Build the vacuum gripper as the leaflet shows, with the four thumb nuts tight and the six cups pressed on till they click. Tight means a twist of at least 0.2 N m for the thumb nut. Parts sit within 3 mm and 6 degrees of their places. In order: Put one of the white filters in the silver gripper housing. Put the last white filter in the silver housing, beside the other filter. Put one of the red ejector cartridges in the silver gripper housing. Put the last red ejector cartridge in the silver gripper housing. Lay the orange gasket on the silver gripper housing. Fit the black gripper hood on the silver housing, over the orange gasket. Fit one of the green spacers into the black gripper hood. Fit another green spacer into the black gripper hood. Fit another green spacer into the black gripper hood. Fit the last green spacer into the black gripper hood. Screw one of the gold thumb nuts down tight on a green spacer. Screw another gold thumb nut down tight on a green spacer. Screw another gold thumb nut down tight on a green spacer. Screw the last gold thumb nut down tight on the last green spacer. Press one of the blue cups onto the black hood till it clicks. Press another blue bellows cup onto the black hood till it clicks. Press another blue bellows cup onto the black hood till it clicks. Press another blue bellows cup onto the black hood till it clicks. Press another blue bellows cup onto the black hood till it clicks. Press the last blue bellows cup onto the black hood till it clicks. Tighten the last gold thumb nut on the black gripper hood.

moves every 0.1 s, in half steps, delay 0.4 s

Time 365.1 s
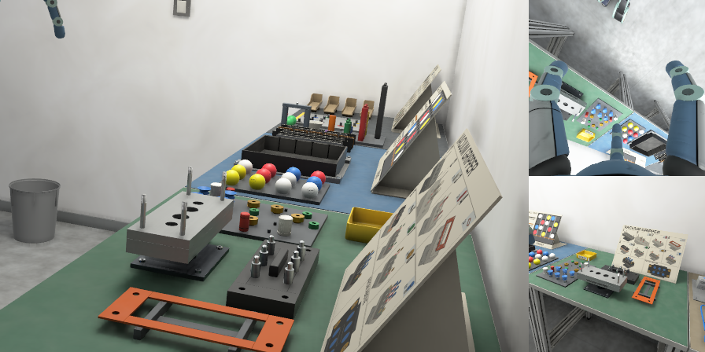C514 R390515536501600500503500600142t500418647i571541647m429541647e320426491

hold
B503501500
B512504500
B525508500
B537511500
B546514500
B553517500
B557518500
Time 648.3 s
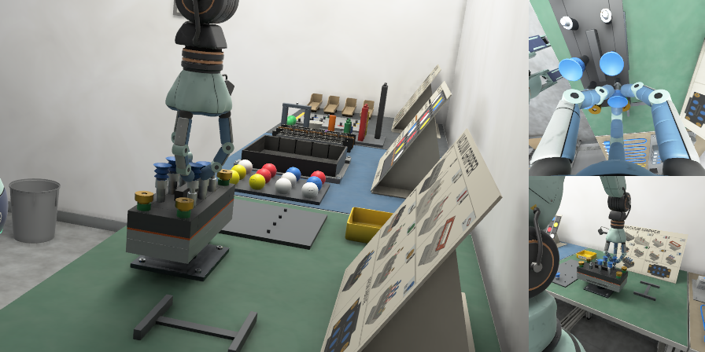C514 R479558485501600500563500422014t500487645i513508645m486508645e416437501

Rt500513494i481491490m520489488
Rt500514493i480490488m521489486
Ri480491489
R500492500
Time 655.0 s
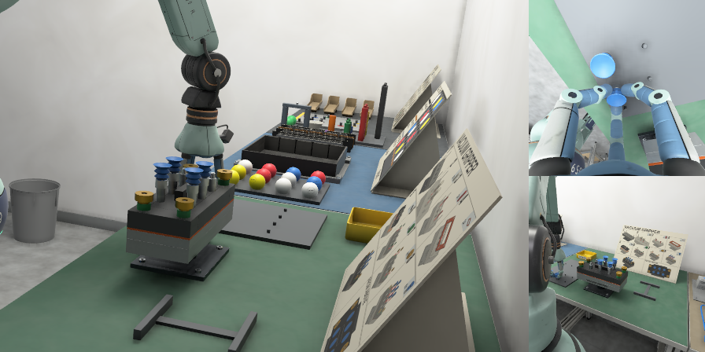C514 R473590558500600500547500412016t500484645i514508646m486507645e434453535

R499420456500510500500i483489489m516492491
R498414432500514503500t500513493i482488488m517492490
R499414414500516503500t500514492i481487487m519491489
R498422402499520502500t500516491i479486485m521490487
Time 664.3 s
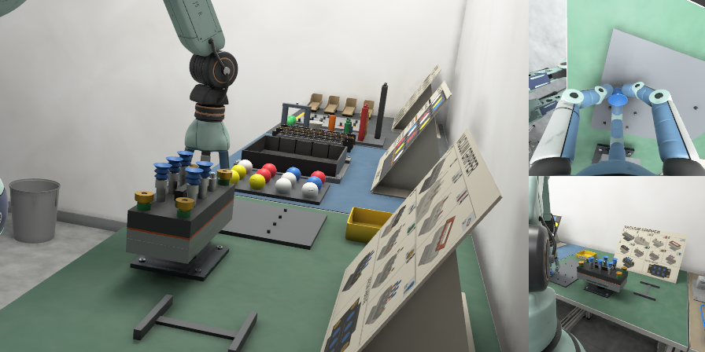C514 R476589570500600500590500456015t500485646i514508646m487508645e434457540

R510424419499466502500
R512426404502462501500
R513432400502460501500
R514438396499456502500i479485486m518489489
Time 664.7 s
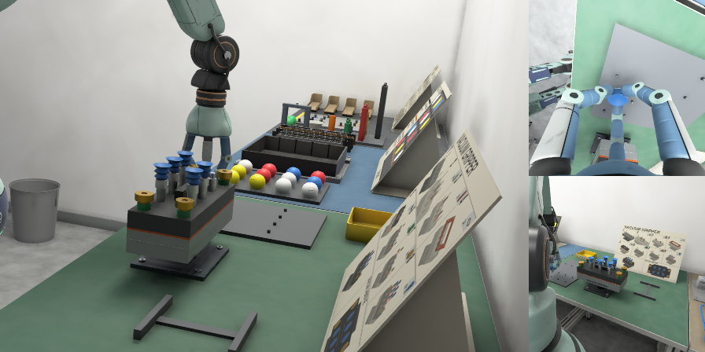C514 R477580567501600500592500460015t500485646i514509646m487508644e430451536

R516444394497456500500
R516448391497454500500
R514454393499454502500
R512466401499460502500
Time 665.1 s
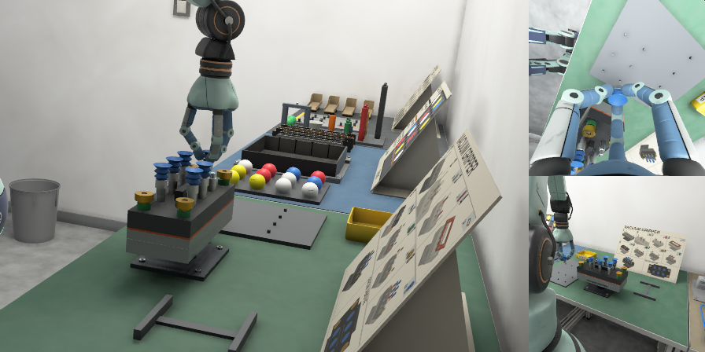C514 R479564547500600501599500487015t500485646i514509646m487508644e421441523

R512482417498466499500
R510502437498474499500
R507518458499484502500
R504524480499492502500
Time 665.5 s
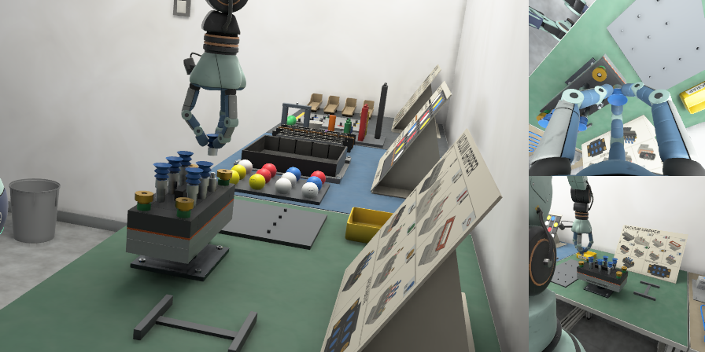C514 R482552524500600501598500522015t500485646i514508646m487508645e415436513

R501522496
R500516500
R500508500498500499500
R500504500
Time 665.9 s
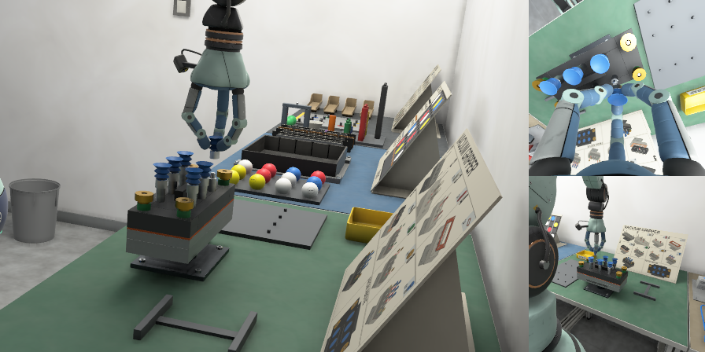C514 R484552509500600501591500541015t500485646i514508646m487508645e415436509

hold
hold
hold
hold
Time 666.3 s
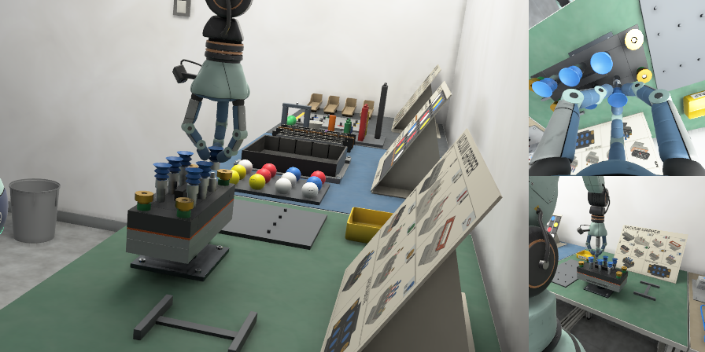C514 R484555509500600500591500542016t500485646i515508646m487508645e417437509

R497502500i478486485m519487487
R497504500
R500506500
R500506500
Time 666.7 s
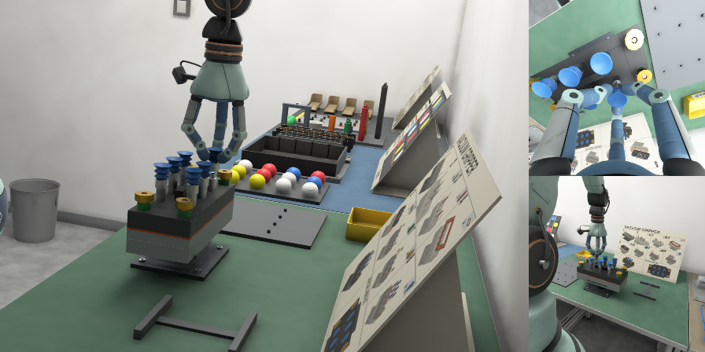C514 R484555509500600500591500542016t500485646i515508646m486509645e417437509

R500506500
R500504500
R500504500
R500508500
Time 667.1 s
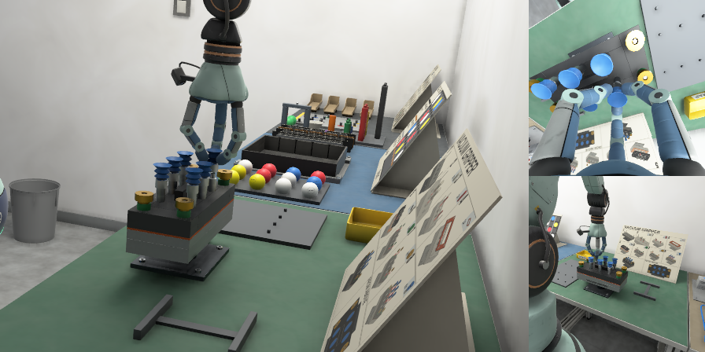C514 R484556509500600500591500542017t500484646i515507646m485509646e418437509

R499510502
R499512502
R497512500
R498512499i477488485m521486486
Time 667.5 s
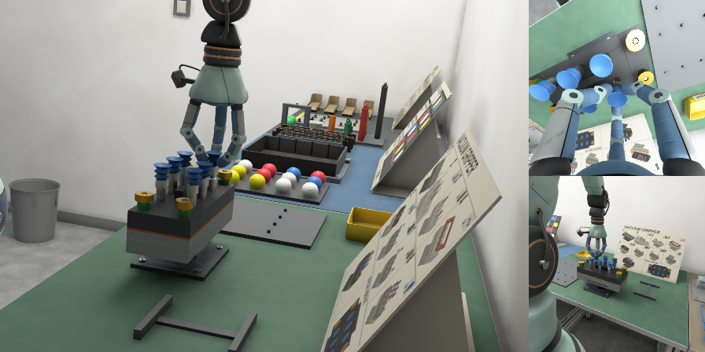C514 R484557509500600500591500542017t500484646i515507646m485509646e418438509

R500518500
R499520502
R500500500m522487487
hold
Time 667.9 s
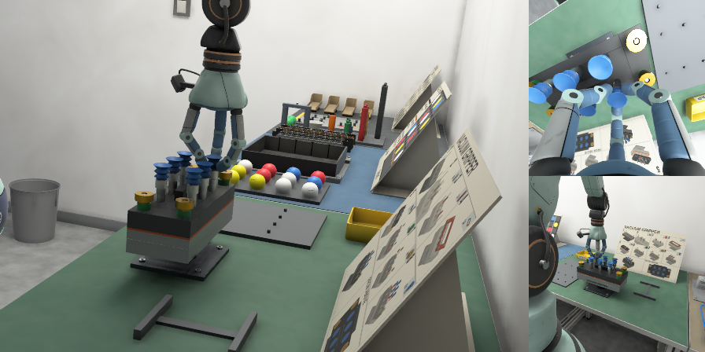C514 R484559509500600500591500542017t500484646i515507646m485509646e419438509

hold
hold
hold
hold
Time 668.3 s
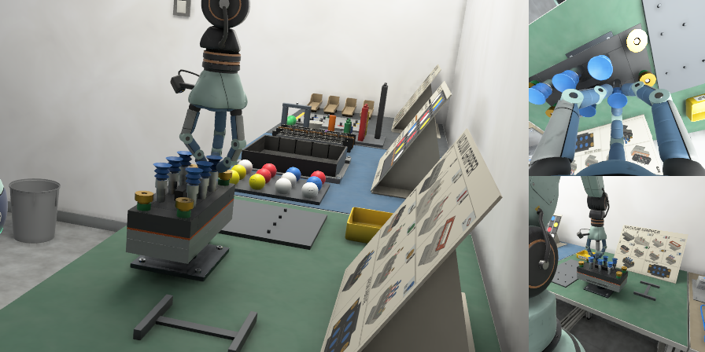C514 R484559509500600500591500542018t500484646i515508646m484509646e419438509

R499502502t500513494i483491491m516490491
Rt500504499i495497498m505497498
Rt500499500i501501500m499501500
Rt500497500i503502500m497501500
Rt500496500m498501500
Ri502501500
Rt500499500m499501500
hold
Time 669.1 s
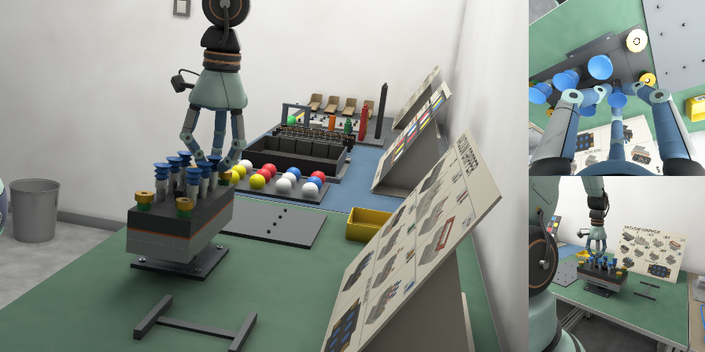C514 R484559509500600500591500542019t500484646i515508646m484510646e419438509

Rt500496500i503502500m497502500
Rt500495500i504502500
Ri504502500
hold
R500498500t500499500i501501500
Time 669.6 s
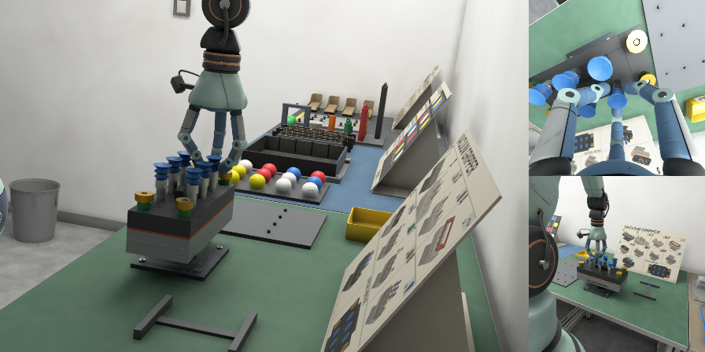C514 R484559509500600500591500542026t500480646i518510646m481512646e419438509

R500488500
R500472500t500492500i506504500m493504500
R497454500t500482500i515509500m485509500
R492438501
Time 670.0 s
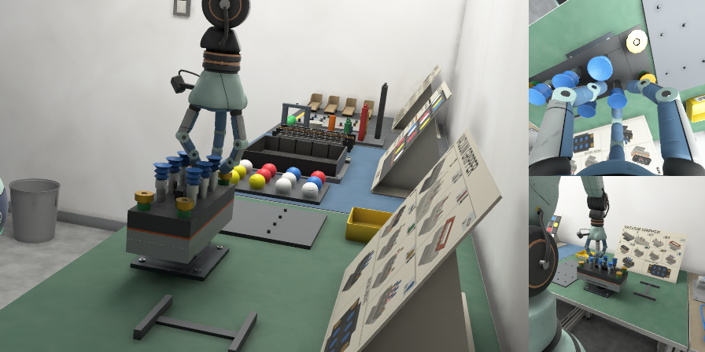C514 R484559509500600500591500542034t500475646i522512646m478513646e419438509

R480420504
R469412508t500497500m496502500
R467418508i501501500
R471434506
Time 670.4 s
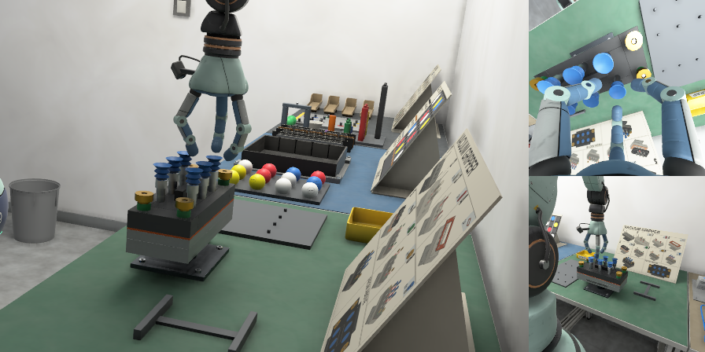C514 R483551509500600500591500542056t500463647i531518646m469518646e416436509

R478448504
R483464504
R490482502
hold
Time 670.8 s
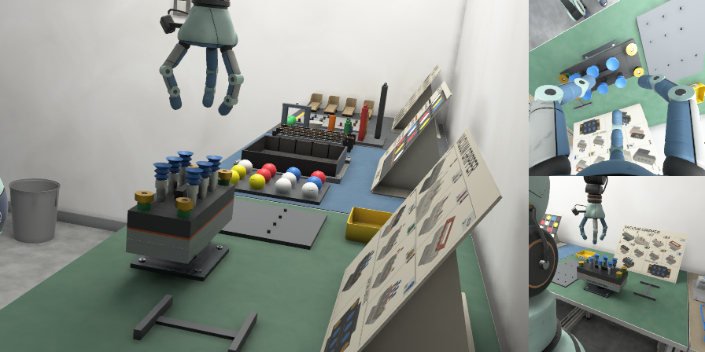C514 R477533510501600500591499542069t500457646i537521646m463522646e402430509

hold
R500502497t500501500i499500500m501499500
R496504489500492500500t500512500i490494500m510494500
R491506476500482500500
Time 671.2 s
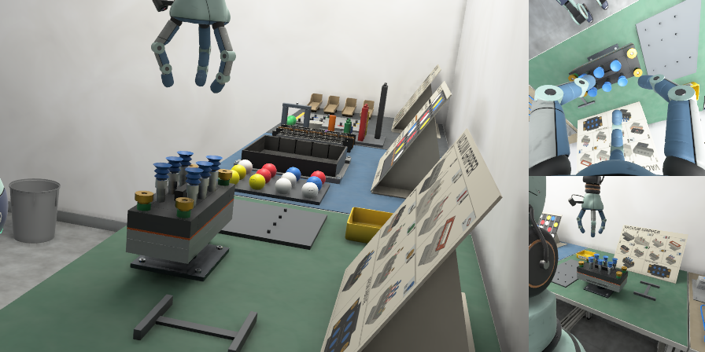C514 R474527511501600500591499542069t500457646i537521646m463522646e395428509

R486514458500470500500t500512500i490494500m510494500
R482524442500458500500t500502500i498499500m502499500
R477538424500446500500t500508498i491495497m510494497
R473550412500438500500t500504500i496498500m504498500
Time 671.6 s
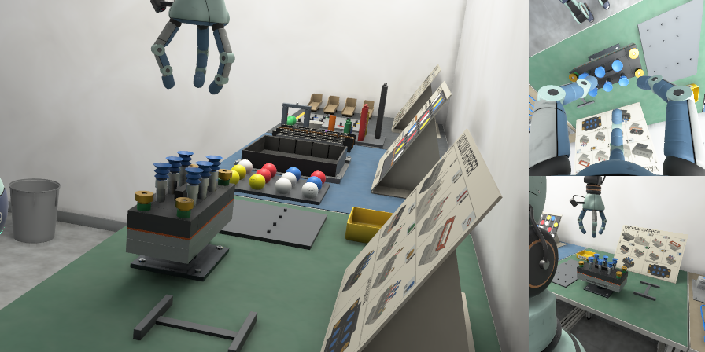C514 R473527509500600500589500546058t500463647i532519646m468519646e395428509

R471560408500436500500
R472566414500438500500t500502500i498499500m503498500
R477568429497448500500t500511496i487492495m513492494
R482566447497462500500t500503499i497498499m504498499
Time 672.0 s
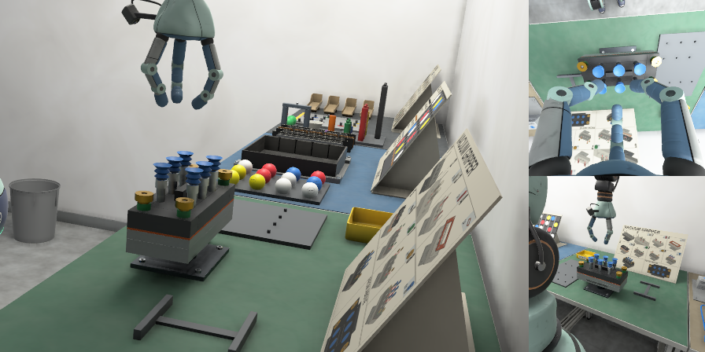C514 R469534495500600501568499573038t500473646i524514645m477513645e394428508

R491556471497478500500t500497501i503502502m496502502
R496548489
R500538497498498499500
R500526500
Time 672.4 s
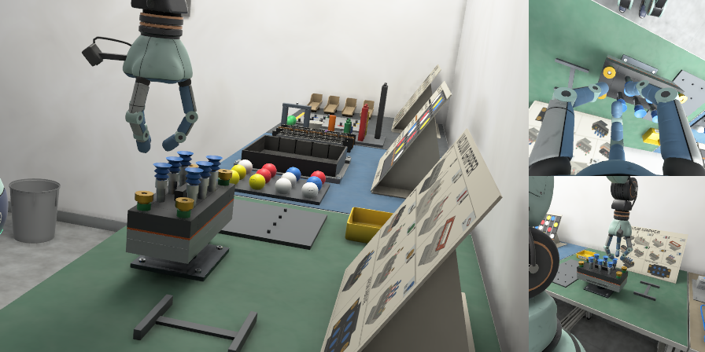C514 R463549478499600501532499595022t500480644i516510644m485509643e401430503

R499516502
R500508500
hold
R500500500
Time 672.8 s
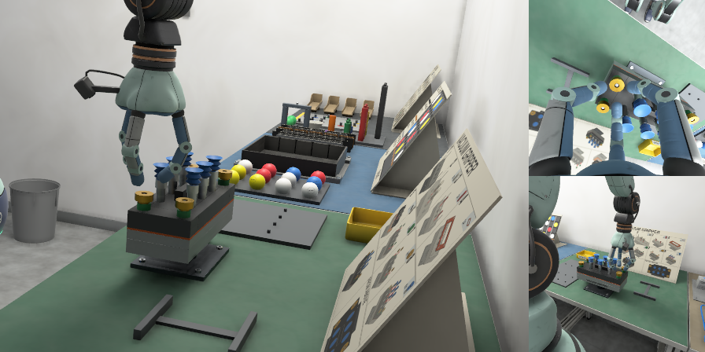C514 R462558475500600500525500597034t500475646i522513646m478512646e407433500

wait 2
R500508500
R500518500t500504500i496497500m504498500
R500522500
R500520500t500504500i496497500m504498500
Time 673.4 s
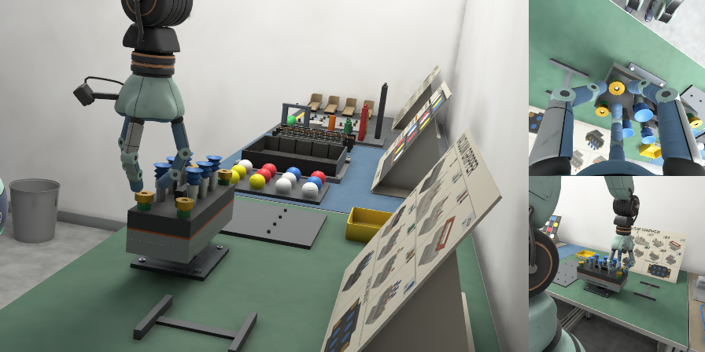C514 R462560475500600500525500597035t500475646i522513647m478513647e409434499

R500514500t500504501i495497500m504497500
R498510499t500504500m504497500
Rt500502500i495498500m504497500
R500502500t500504498i494496497m507497497
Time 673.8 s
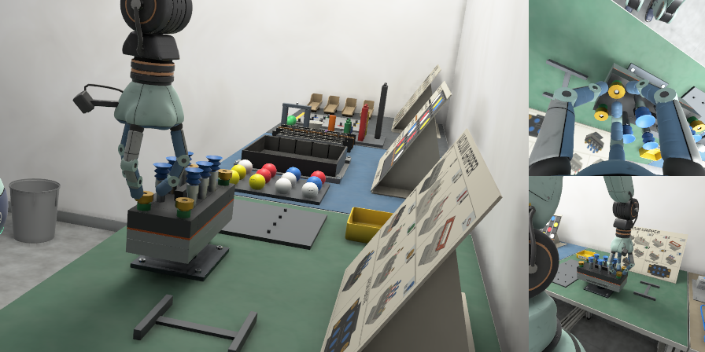C514 R462563475500600500525500597029t500477646i520511647m480511647e411435498

Rt500513494i483490490m518490490
Rt500521488i474485481m527485481
R500502500500502500500t500522488i472484480m528484480
R500500500500510500500m528485480
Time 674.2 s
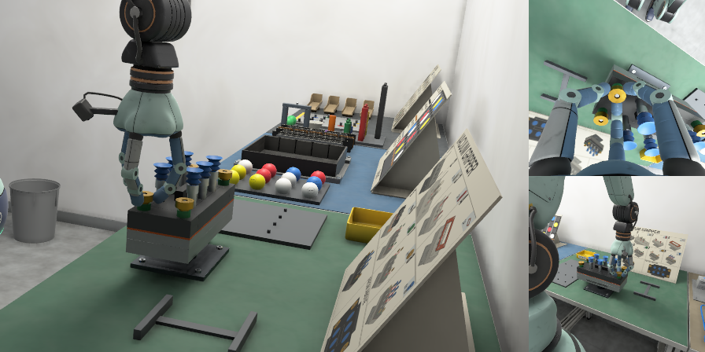C514 R462565475500600500525500597022t500480647i516509647m483509647e412435498

R500500500500518500500m527486481
R500500500500522500500i472485480
R500500500500522500500
R499500502500522500500t500519490i474488483m523485484
R499500502500522500500t500514493i478492487m518487488
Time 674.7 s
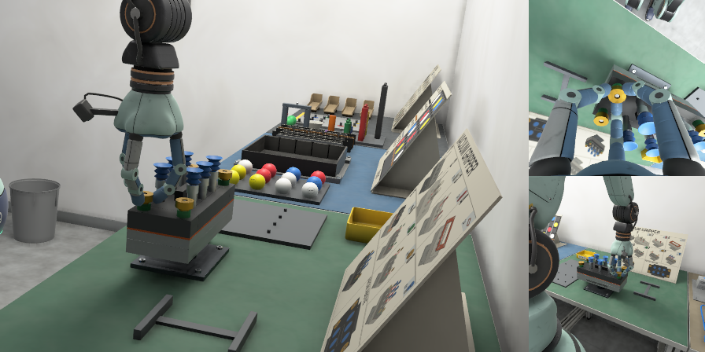C514 R462565475500600500528500596019t500482646i516508646m485508646e412436498

R500500500500522500500i478493488
R500500500500522500500i477494488m517486488
R500500500500522500500t500517492i474494486m519483486
R500500500500522500500t500519490i471493483m521481483
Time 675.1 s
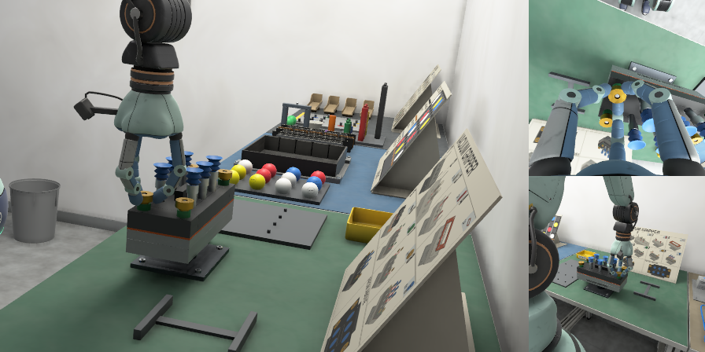C514 R462565475500600500544500590019t500482646i516506646m486510646e412436498

R500500500500522500500t500521489i469493481m523479481
R500500500500522500500i468493481m523478481
R500500500500514500500i468495481m522477481
Ri467496481m521475481
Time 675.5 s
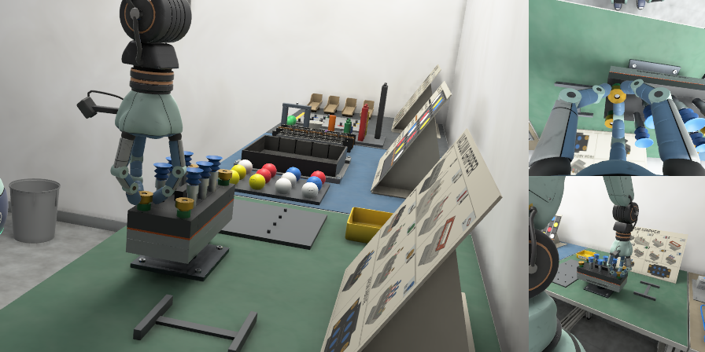C514 R462565475500600500558500582019t500482646i517505646m487512646e412436498

hold
Ri466497481m521474481
Rt500515492i473495485m519482486
Rt500505498i491499497m506493497
